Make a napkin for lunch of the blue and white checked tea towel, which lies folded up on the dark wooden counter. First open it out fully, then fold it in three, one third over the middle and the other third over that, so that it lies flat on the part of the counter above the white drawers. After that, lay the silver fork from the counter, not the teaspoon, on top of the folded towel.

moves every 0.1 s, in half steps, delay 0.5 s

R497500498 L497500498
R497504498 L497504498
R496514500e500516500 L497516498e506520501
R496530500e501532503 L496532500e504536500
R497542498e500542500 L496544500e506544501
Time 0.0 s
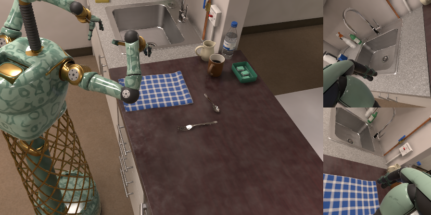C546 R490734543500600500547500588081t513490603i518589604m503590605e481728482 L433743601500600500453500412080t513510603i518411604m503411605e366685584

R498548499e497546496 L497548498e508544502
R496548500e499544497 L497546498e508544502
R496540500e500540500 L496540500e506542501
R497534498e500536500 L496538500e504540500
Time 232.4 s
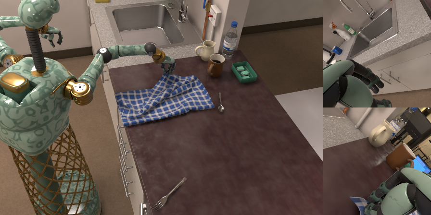C546 R525782583508599507594491532000t513525604i518537604m503537605e447744561 L379770613500600500438500421022t513478605i518443606m504443606e309736590

hold
hold
R497498496
hold
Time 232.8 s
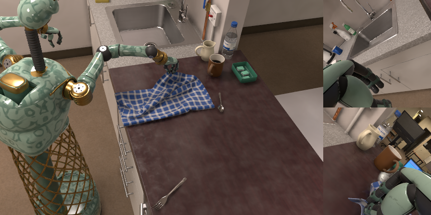C546 R527778579511599511594486532000t513525604i518537604m503537605e447742561 L379770613500600500438500421022t513478605i518443606m504443606e309736590

hold
hold
R510486483507500495500
R520470465512500491500
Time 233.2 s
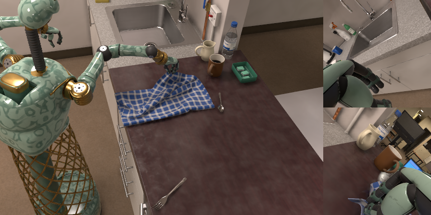C546 R527778579511599511594486532000t513525604i518537604m503537605e447742561 L379770613500600500438500421022t513478605i518443606m504443606e309736590

R528460454512500486500
R534454448513502485500e526486487
R538460444516502484500
R543472444519502483500
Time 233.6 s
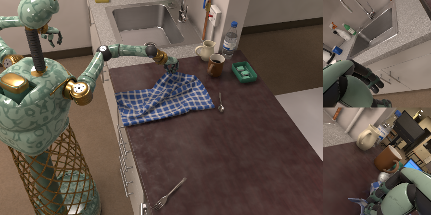C546 R528777578513598513593484532000t513525604i518537604m503537605e448741560 L379770613500600500438500421022t513478605i518443606m504443606e309736590

R549486445519502483500
R552502444517502482500
R554516445516502484500
R554526448515502485500e555536471
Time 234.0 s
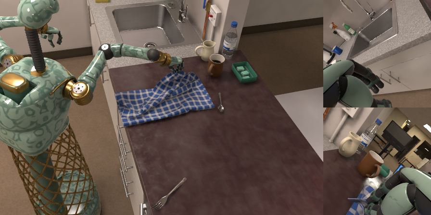C546 R536767568524594523591470529000t513525604i518537604m503537605e452737557 L379770613500600500438500421022t513478605i518443606m504443606e309736590

R552532451511504488500
R549536457509502491500
R548542460506502494500
R544546463
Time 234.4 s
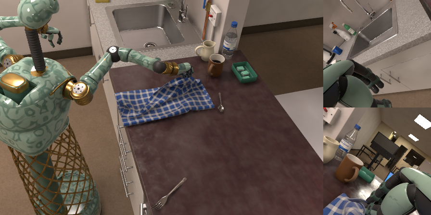C546 R548767556535587535586455523000t513526604i518537604m503537605e463738551 L379770613500600500438500421022t513478605i518443606m504443606e309736590

R534546471i496478485
R522540480
R509522491
R499504497
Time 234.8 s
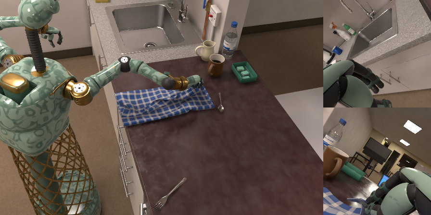C546 R560775546542581540584448518000t513526604i518537604m503537605e474746542 L379770613500600500438500421022t513478605i518443606m504443606e309736590

R496498500
hold
hold
hold
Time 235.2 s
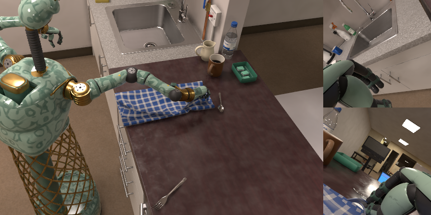C546 R567784542542581540583448518000t513526604i518537604m503537605e479751536 L379770613500600500438500421022t513478605i518443606m504443606e309736590

hold
R498506499504500500500
R501512498510502503500
R504514497511504504500
R504514497510504503500
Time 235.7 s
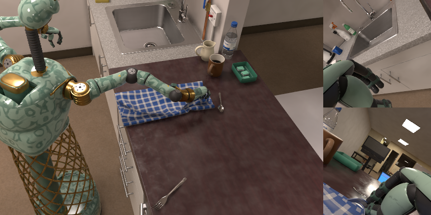C546 R566783542542581540583448518000t513526604i518537604m503537605e479751536 L379770613500600500438500421022t513478605i518443606m504443606e309736590

R503514499510502503500
R501512498510502503500
R499506497
hold
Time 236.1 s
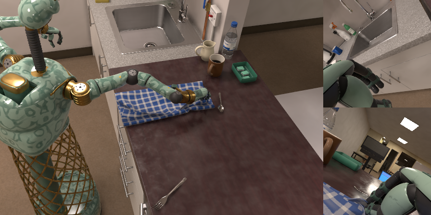C546 R567786542541580544585449514000t513526604i518537604m503537605e480753534 L379770613500600500438500421022t513478605i518443606m504443606e309736590

hold
R496498500
hold
R496498500
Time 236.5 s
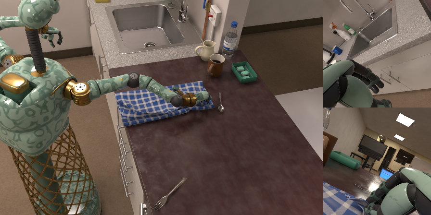C546 R569789542540578548586450509000t513526604i518537604m503537605e481754532 L379770613500600500438500421022t513478605i518443606m504443606e309736590

R495498502
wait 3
Rt503529487i498486491m501495495
Rt501512497i500506501m500509500
Rt500498501i500513501m500521503
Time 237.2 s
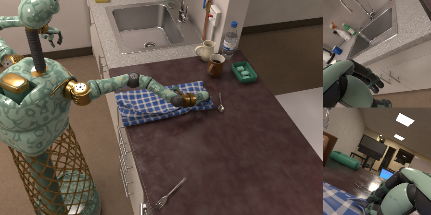C546 R568788542540578548586450509000t513526604i518537604m503537605e481754532 L379770613500600500438500421022t513478605i518443606m504443606e309736590

Rt499493501i500520502m500518501
Rt499490502i500519500m501514500
Rt499494501i500510500m501505499
Rt500498500i500502499
R496496500i500498500
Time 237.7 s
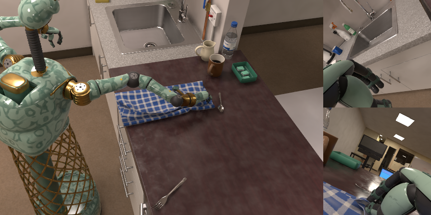C546 R568788542540578548586450509002t514529603i518543605m503545605e481754532 L379770613500600500438500421022t513478605i518443606m504443606e309736590

R497480494m500499500
R499460486t500497500i500502500m500502500
R498454483i500503500
R494458483497498501500e499486497
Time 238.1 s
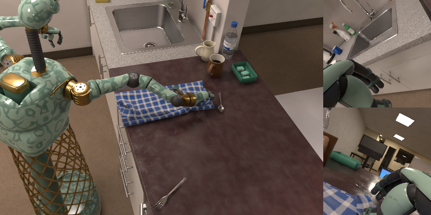C546 R568788542540578548586450509025t513521605i518559605m504558605e481754532 L379770613500600500438500421022t513478605i518443606m504443606e309736590

R481464480492490502500
R470472481486480504500
R458476477483476506500
R451478473480472507500
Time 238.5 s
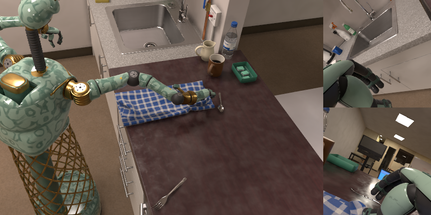C546 R569782540540578548586450509028t513519604i518559605m504560605e481750531 L379770613500600500438500421022t513478605i518443606m504443606e309736590

R450478474478470506500
R450478474478470506500
R450478474480470507500
R448478473480470507500
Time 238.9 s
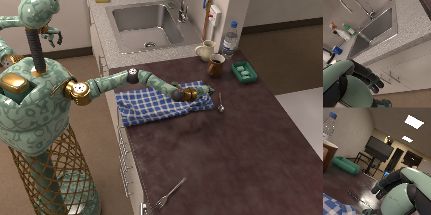C546 R563775536532584545585454525030t513518604i518561605m504560605e481746530 L379770613500600500438500421022t513478605i518443606m504443606e309736590

R448480473478470506500
R449480476478472506500
R451480477480472507500
R456482480482474508500
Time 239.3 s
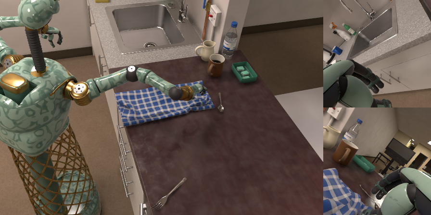C546 R552771530518591536579465550030t513518604i518561605m504560605e481741528 L379770613500600500438500421022t513478605i518443606m504443606e309736590

R471488486488484505500
hold
hold
hold
